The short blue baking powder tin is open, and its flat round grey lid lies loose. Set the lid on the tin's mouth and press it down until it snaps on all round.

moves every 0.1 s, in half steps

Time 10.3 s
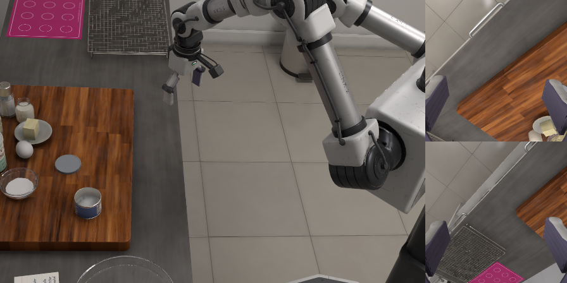C544 R530722619501600500435500424096e599703602 L511760562501600500436500423096e561660521

R509500500 L504498500500500500490
L493502499501500502500
L476508496502498504500
L449520492503496505500
L425530489505496506500
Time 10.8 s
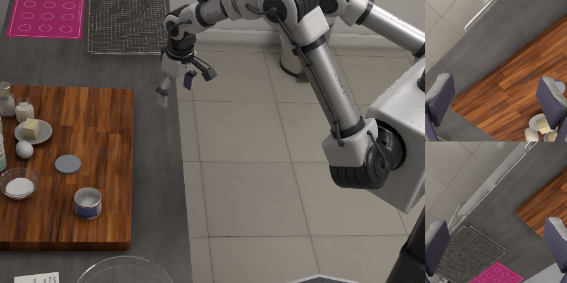C544 R530722619500600500435500424096e599702602 L504762561499600501438500422086e557662520

L408540486506494508500
L401546485507494510500
L401550485506494513500
L401552485507494514500
L403552486507494514500
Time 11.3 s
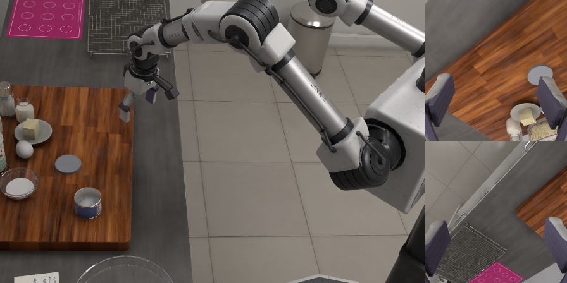C544 R530722619501600500435500424096e599702602 L481774558492599506441500419086e540674515

L402554487506492513500
L402558487506492513500
L402562489506494513500
L407566489507494514500
L410568490506494513500
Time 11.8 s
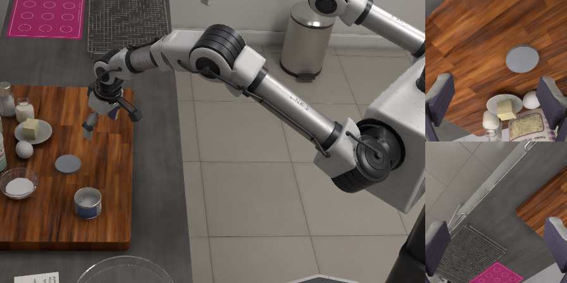C544 R530722619501600500435500424096e599702602 L459787555484598510445500416086e526692515

L417572490506494513500
L422576492508494512500
L435578495508494512500
L449574497
L468560498504498507500
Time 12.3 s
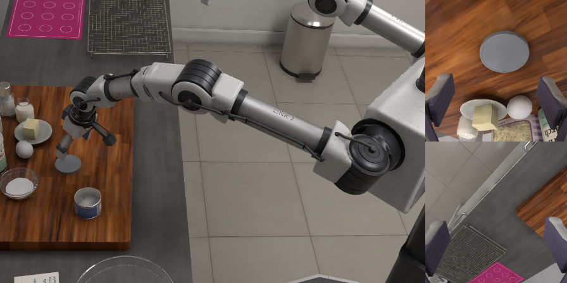C544 R530722619501600500435500424096e599702602 L441805554478596514449501414086e519716517

L485542501
L498522501
hold
hold
L504496498
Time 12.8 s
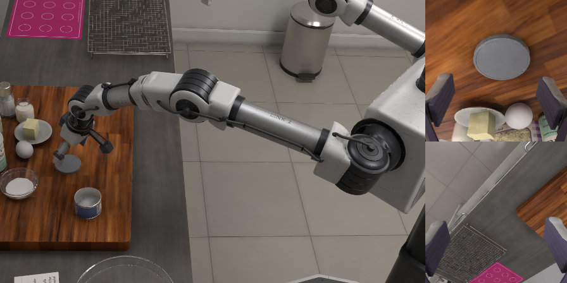C544 R530722619501600500435500424096e599702602 L439811554476596515449501414086e518723517

hold
L504500498498500501503
L498512496
L495524494
L493534495500500500495
